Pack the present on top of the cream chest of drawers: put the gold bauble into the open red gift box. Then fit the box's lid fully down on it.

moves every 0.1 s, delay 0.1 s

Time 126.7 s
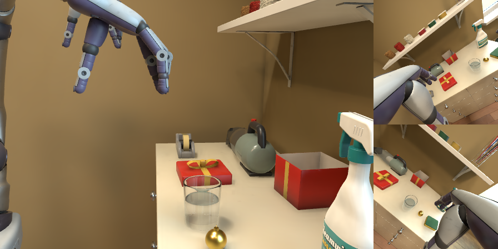C512 R477513390500600500599500516105t516488636i528615637m506616638r482616634 L443495479501600499401501484106t517512636i528385637m506384638r482384634

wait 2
Lr501510502
Lr504541499
Lr506569479
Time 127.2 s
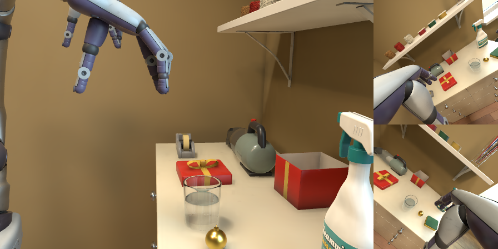C512 R477513390500600500599500516105t516488636i528615637m505616638r482616634 L443495479501600499401500484106t517512636i528385637m505384638r483386634

Lr506570459
Lr503544463
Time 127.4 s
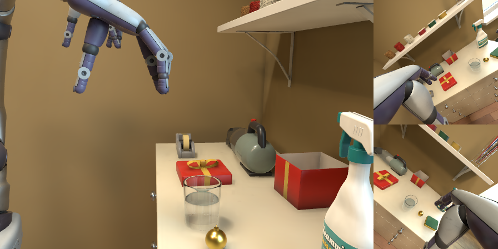C512 R477513390500600500599500516105t516488636i528615637m505616638r482616634 L443495479501600499401500484106t517512636i528385637m506384638r486423633

hold
Lr500505490
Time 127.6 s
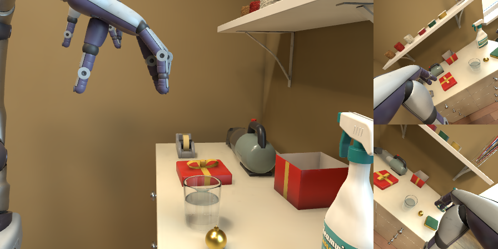C512 R477513390500600500599500516105t516488636i528615637m506616638r482616634 L443495479501600499401501484106t516512636i528385637m506384638r489463602

Lr500504491
L506503498t500494501i499506501m500506500
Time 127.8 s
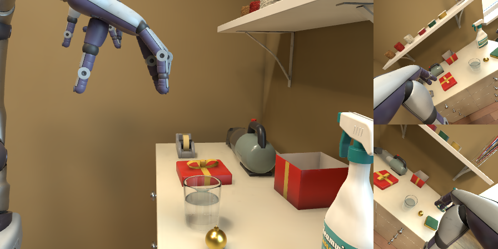C512 R477513390500600500599500516105t516488636i528615637m505616638r482616634 L443495479501600499401501484106t516512636i528385637m505384638r489467596

L514508496500499499500t500489501i499511501m500512500
L525513493501499497500t500488501i499513500m500512500
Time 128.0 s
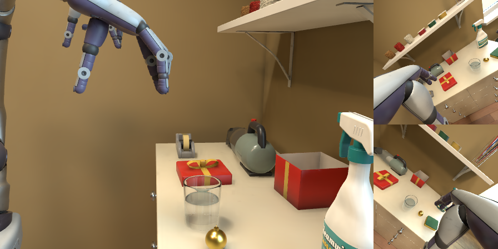C512 R477513390500600500599500516105t516488636i528615637m506616638r482616634 L443495479501600499401501484106t517511636i528386638m506385638r489469590

L534517490501499496500t500488500i499510500m500512500
L541521488501498496500t500489500i499510500m500512500
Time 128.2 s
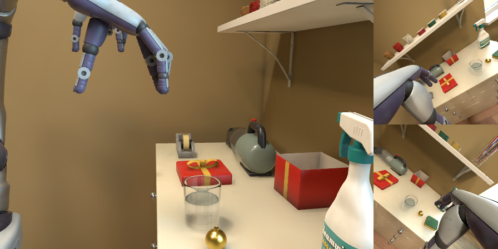C512 R477513390500600500599500516105t516488636i528615637m506616638r482616634 L449498478502600500401502483091t517503637i527395638m505394638r489470589

L544523487501498496500t500488500i499511500m500512500
L545523487501498495500t500487500i499510500m500512500
